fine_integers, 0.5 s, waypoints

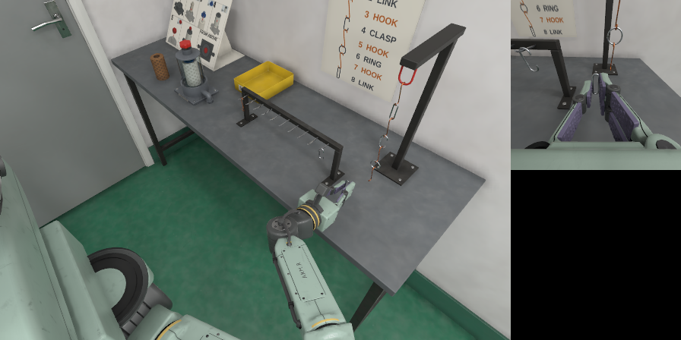R 785 -17 86, 97 9 -21, 9 -100 0, 11. Base. Camera 316 -281 738, 38 54 -75, 78 -62 -5
78524,-1710,8627,-23983,-1109,-19416,1102,0,0,0

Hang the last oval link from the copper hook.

82107,-4423,7625,-24167,-646,-19587,841,13,7,-1
